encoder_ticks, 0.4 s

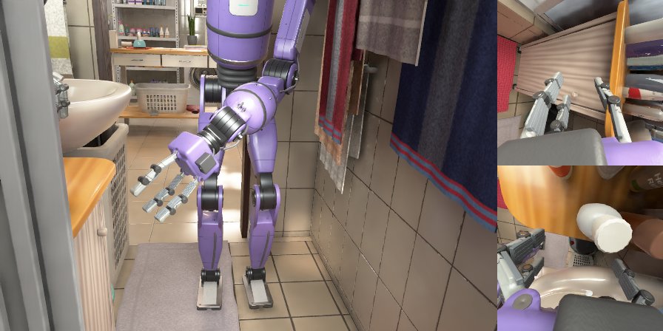R joints 18 83 -14 95 79 -72 12, 438 -514 828, 0 0 -100, 0 -100 0, 128. L joints 39 -9 -18 64 34 -31 43, 571 -237 691, 49 -69 -54, 31 -44 84, 58. Torso joints 468. Camera 1324 -123 1026, -94 12 -33, 11 99 4
2255,2989,1892,3126,2952,1229,2189,128,2488,1949,1840,2774,2440,1695,2534,58,468

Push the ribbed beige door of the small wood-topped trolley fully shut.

2256,2988,1890,3126,2950,1228,2189,128,2412,1998,1845,2950,2441,1595,2555,128,469
